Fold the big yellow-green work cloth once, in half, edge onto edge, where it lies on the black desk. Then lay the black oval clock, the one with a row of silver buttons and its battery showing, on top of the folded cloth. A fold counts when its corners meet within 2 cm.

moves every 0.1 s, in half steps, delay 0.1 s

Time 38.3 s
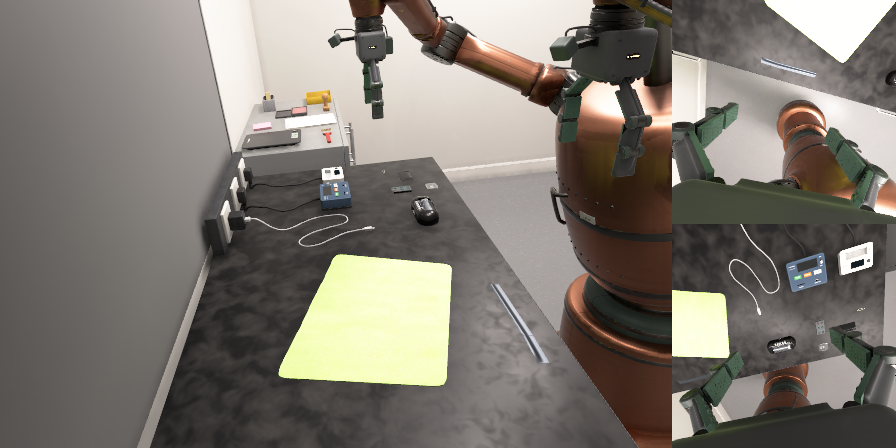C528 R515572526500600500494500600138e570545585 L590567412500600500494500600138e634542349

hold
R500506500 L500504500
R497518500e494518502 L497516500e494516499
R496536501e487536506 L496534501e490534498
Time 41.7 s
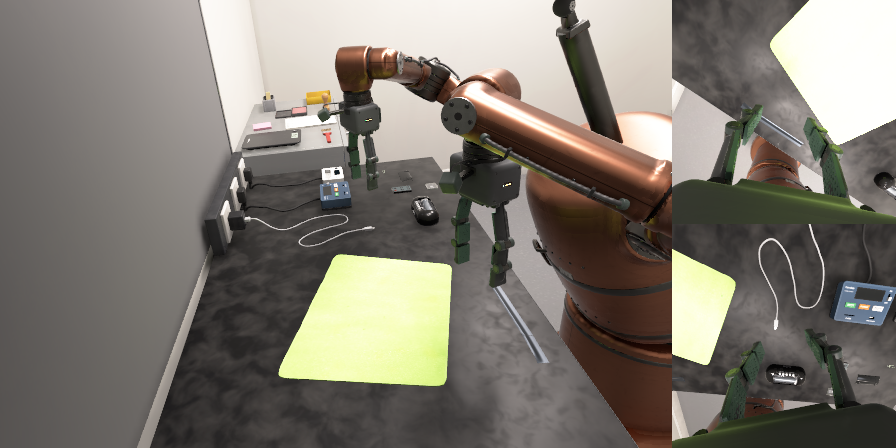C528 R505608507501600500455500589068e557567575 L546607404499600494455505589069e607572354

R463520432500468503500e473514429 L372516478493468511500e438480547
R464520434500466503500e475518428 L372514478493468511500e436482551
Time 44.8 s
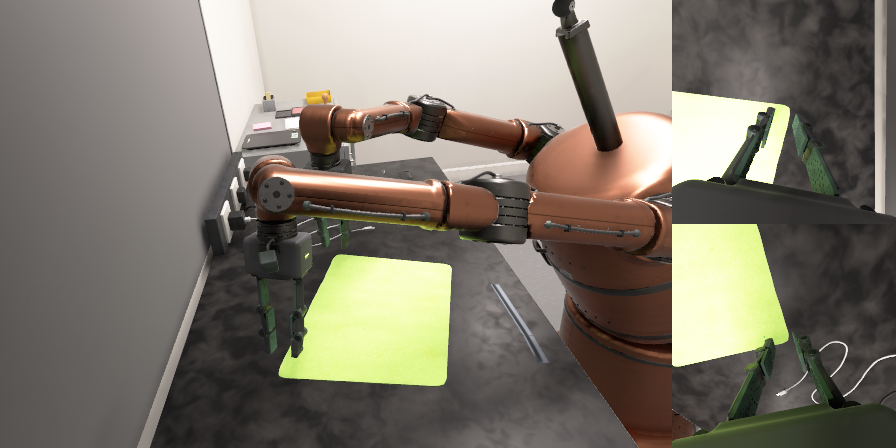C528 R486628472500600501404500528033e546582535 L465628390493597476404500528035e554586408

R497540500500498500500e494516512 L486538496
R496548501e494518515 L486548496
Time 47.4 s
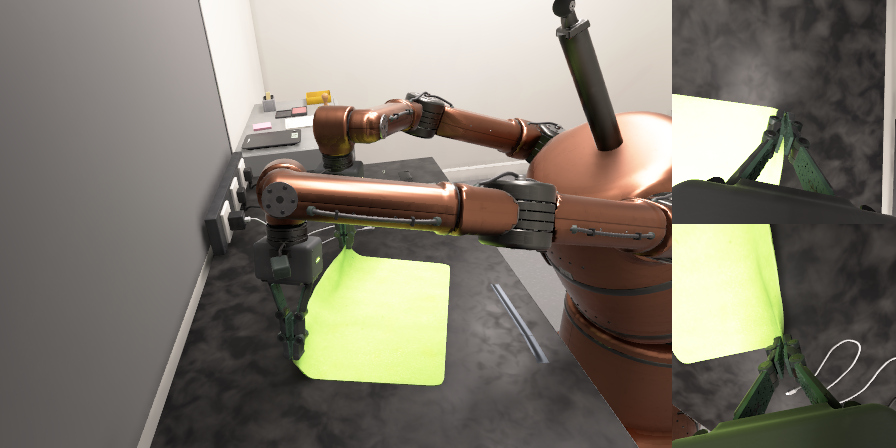C528 R492629470500600501404500526002e546582539 L470629387494597476404501527002e559582398

hold
hold
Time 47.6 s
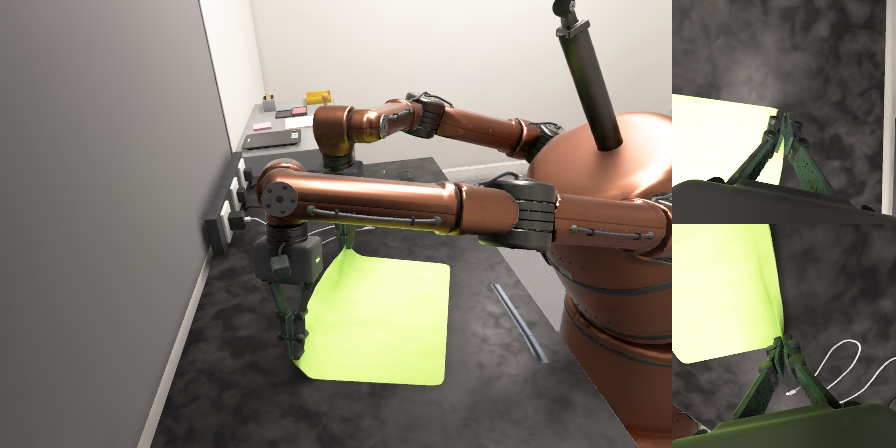C528 R492629470500600501404500526002e546582539 L470629387494597476404500527002e559582398

hold
R519482495e507480502 L519482498
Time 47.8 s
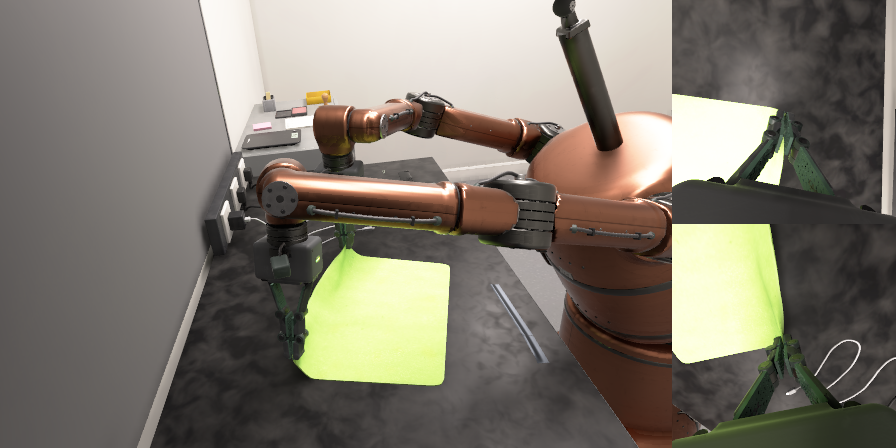C528 R492629470500600501404500526002e546582539 L470629387494597476404500527002e559582398

R538462487 L542462495503498500500
R565446479 L569446490
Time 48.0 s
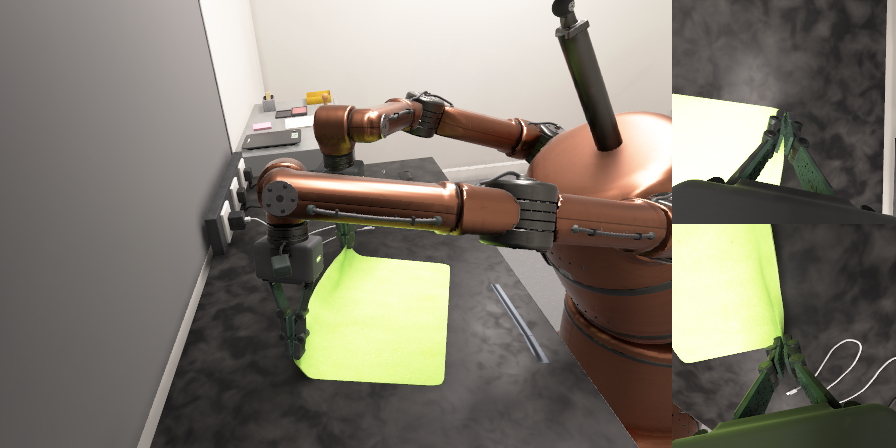C528 R494628470500600501404500526002e546581539 L471628387494597475404501527002e559581397

R584446473 L590444487504498499500
R597458471 L603458484506500498500e586454405
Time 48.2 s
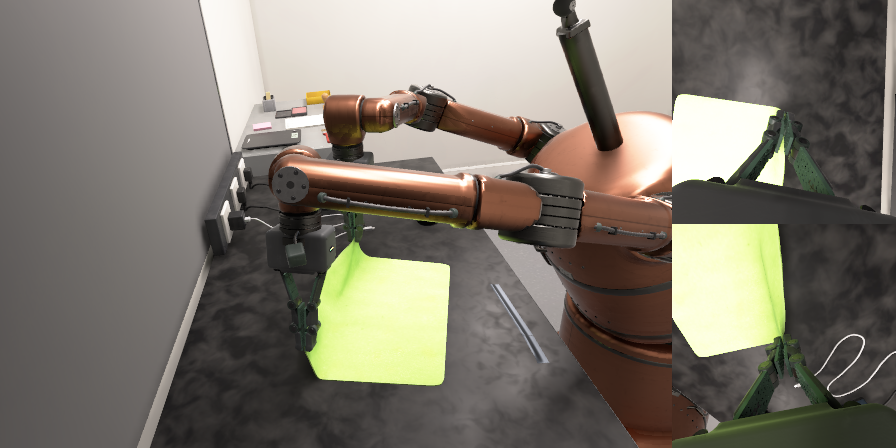C528 R500623468499600501404499526002e548577540 L477623386493597476403500526002e564577391

R606470469500498497500 L611470482e590466404
R612482466 L619482481e590478407
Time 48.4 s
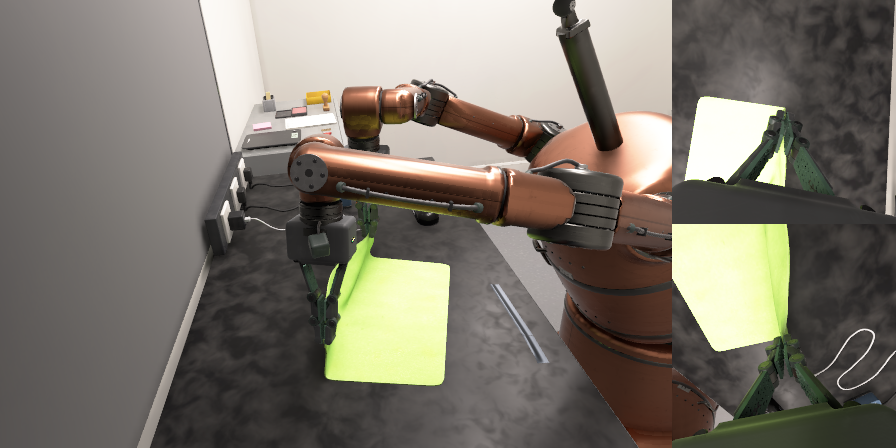C528 R508620465499600501404499526002e549575542 L486619385493597477403499526002e571573383

R615496464 L621494482505498496500e592492410
R613512465 L619512481505498496500
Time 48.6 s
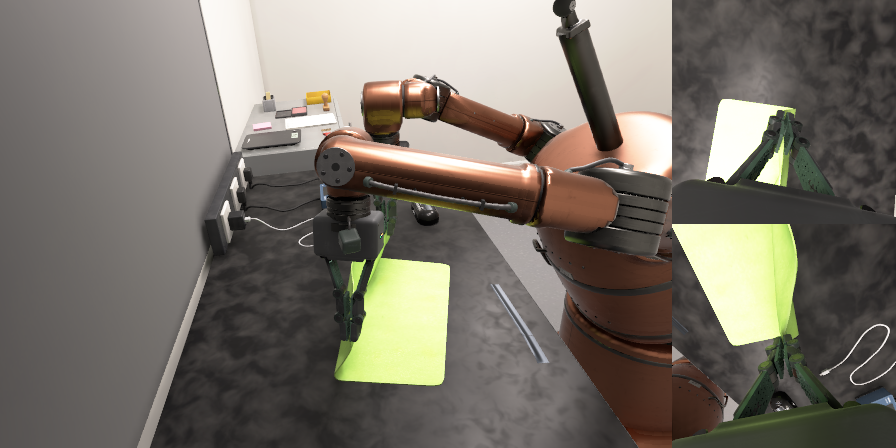C528 R518618462499600501403499526002e550572543 L496618384493597478404499526002e580570374

R610526465e507488502 L616526481506498495500
R601542470e504494502 L608542485
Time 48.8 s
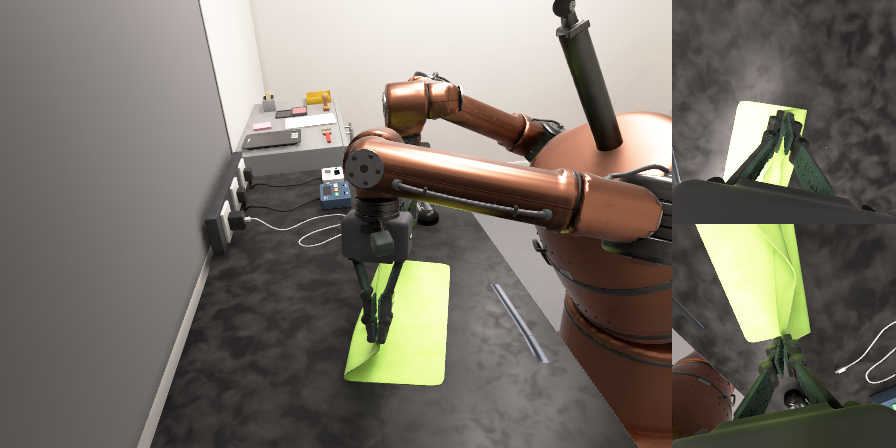C528 R528619459500600501403499526002e551571543 L507619382493598479403499526002e588570366

R590554474499498498500 L597556486505498496500
R569562480 L574564489505498496500
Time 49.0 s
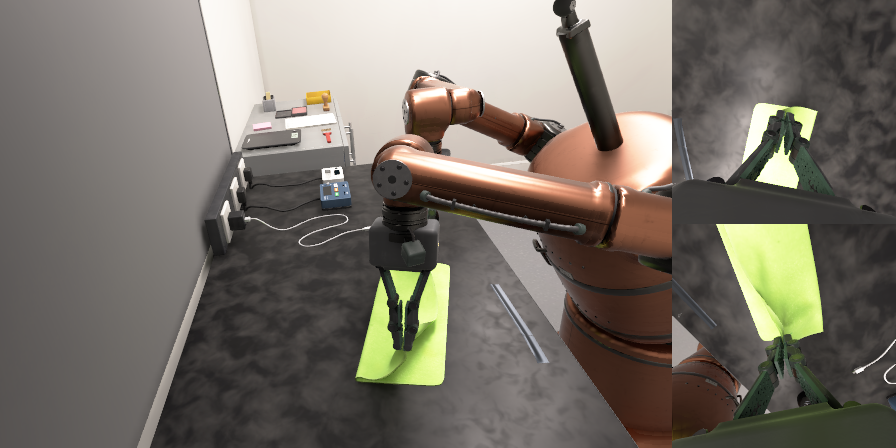C528 R537623456500600501403499526002e551570543 L516623381494598480403499526002e596572359

R547562485 L551564493
R527554491 L530554496506500498500
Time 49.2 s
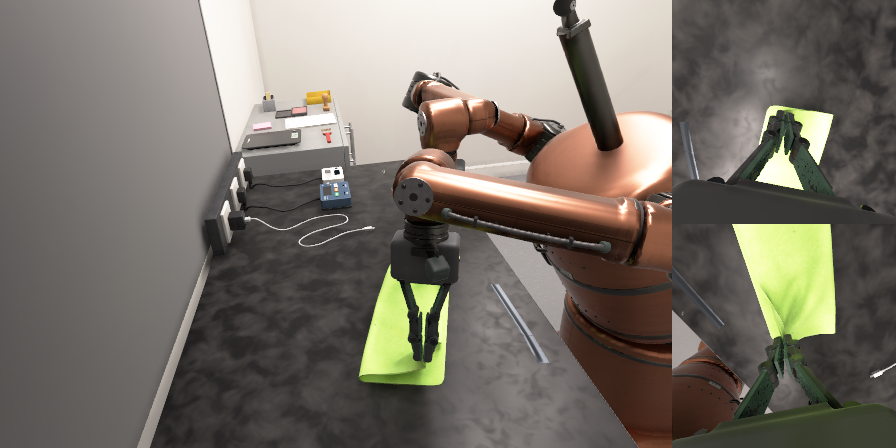C528 R542629455499600501403499525002e551571543 L522628380494598481403499525002e602575355

R515540496499500498527 L517540499506500498527
R507522499 L508522501
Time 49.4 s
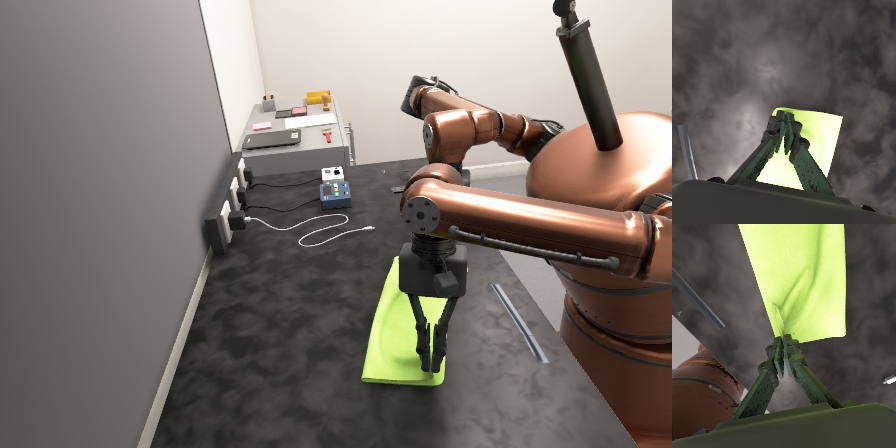C528 R544634454500600501403500525004e550573543 L525633379495598482403500525002e604577352

L503508500
hold
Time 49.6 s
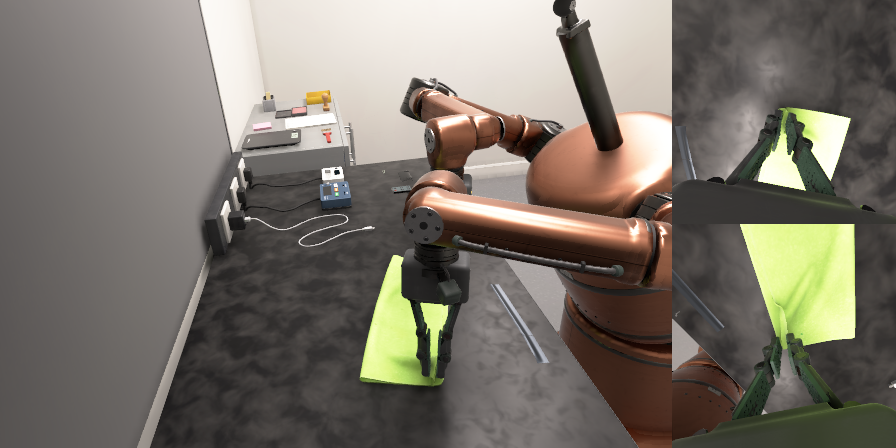C528 R545635454500600500403500525016e549574543 L525635379496599484403500525013e605578351

hold
hold
